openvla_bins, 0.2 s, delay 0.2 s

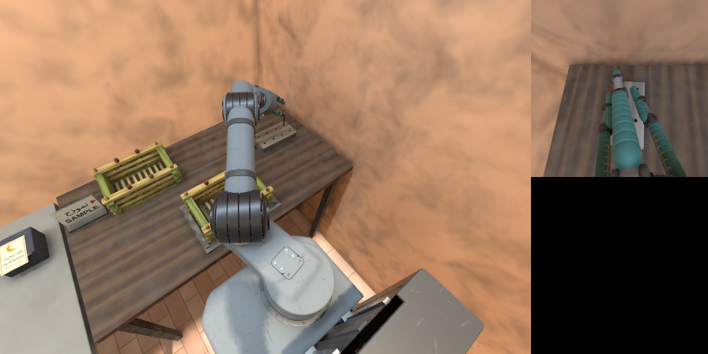R 67 -310 1103, 47 -9 88, 88 0 -47, 44. Base. Camera 860, 0 -59 -80

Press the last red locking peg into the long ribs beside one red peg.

136 126 141 128 128 128 63 128 128 128
